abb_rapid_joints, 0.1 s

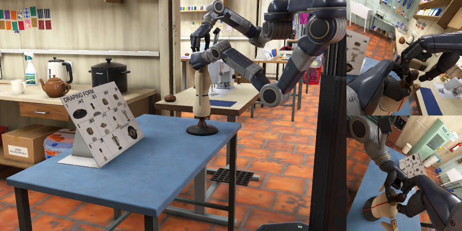R joints 90 82 -62 105 104 -85 -21, 397 -352 389, -1 0 -100, 80 60 -1, 37, tips 15 21 124, 24 72 125, 6 72 126, -10 40 63, -21 39 58. L joints -53 40 3 78 23 -51 51, 399 -348 344, -30 -86 -42, -94 33 0, 27, tips 14 -24 124, 24 -64 125, 6 -66 125, -10 -43 56, -22 -42 51. Torso joints 604. Base. Camera 710 1389 520, -10 -97 -24, -99 10 -1
T_ROB_R: MoveAbsJ [89.9,82.4,-62.5,104.6,103.5,-84.7,-21.4], vmax, fine, tool0;
T_ROB_R: g_MoveTo 36.6;
T_ROB_R: Set_thumb [15.1,20.7,124.0];
T_ROB_R: Set_index [24.1,72.2,125.2];
T_ROB_R: Set_middle [6.3,72.3,125.5];
T_ROB_R: Set_ring [-9.8,40.2,62.9];
T_ROB_R: Set_little [-21.2,38.8,57.7];
T_ROB_L: MoveAbsJ [-52.8,39.9,3.3,78.0,22.6,-51.4,51.2], vmax, fine, tool0;
T_ROB_L: g_MoveTo 26.6;
T_ROB_L: Set_thumb [14.0,-23.8,124.1];
T_ROB_L: Set_index [24.2,-64.3,125.1];
T_ROB_L: Set_middle [6.4,-66.4,124.7];
T_ROB_L: Set_ring [-10.4,-43.1,55.6];
T_ROB_L: Set_little [-21.9,-42.0,50.5];
Set_torso [603.7];
Set_base [0.0,0.0,0.0];

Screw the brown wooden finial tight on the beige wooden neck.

T_ROB_R: MoveAbsJ [82.6,81.1,-61.4,93.4,111.7,-95.7,-47.5], vmax, fine, tool0;
T_ROB_R: g_MoveTo 36.9;
T_ROB_R: Set_thumb [15.0,20.6,124.1];
T_ROB_R: Set_index [24.1,72.3,125.2];
T_ROB_R: Set_middle [6.3,72.5,125.6];
T_ROB_R: Set_ring [-9.8,40.2,64.8];
T_ROB_R: Set_little [-21.2,38.9,59.4];
T_ROB_L: MoveAbsJ [-52.8,39.6,3.3,77.8,22.8,-51.0,50.9], vmax, fine, tool0;
T_ROB_L: g_MoveTo 11.8;
T_ROB_L: Set_thumb [15.2,-46.0,118.2];
T_ROB_L: Set_index [22.7,-54.9,122.4];
T_ROB_L: Set_middle [5.6,-52.9,119.3];
T_ROB_L: Set_ring [-10.7,-43.4,55.2];
T_ROB_L: Set_little [-21.5,-42.0,50.5];
Set_torso [607.3];
